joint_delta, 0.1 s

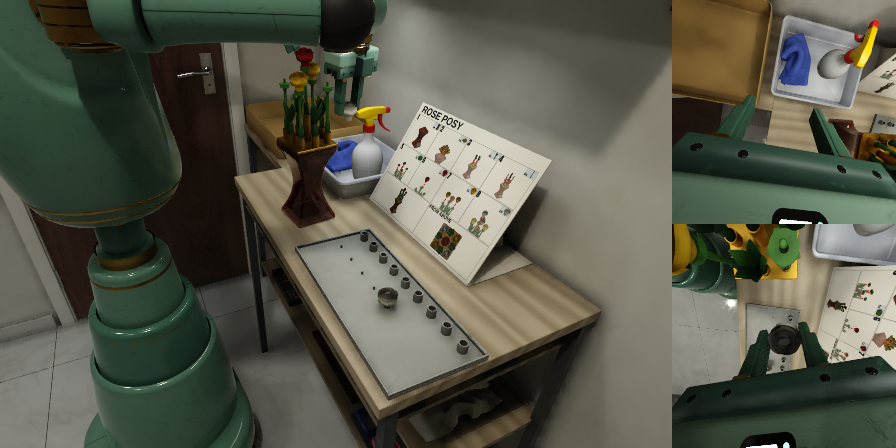R joints 91 34 -90 91 125 -103 -15, 487 -147 1119, -3 10 -99, 97 23 0, 37. L joints 84 48 -75 94 101 -98 68, 566 262 1162, 38 -4 -93, -12 -99 0, 70. Torso joints 459. Base. Camera -7 -906 1393, 45 72 -53, 85 -52 1

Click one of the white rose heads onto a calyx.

R547443508467562456496490 L500501500500500500499500 B500500500
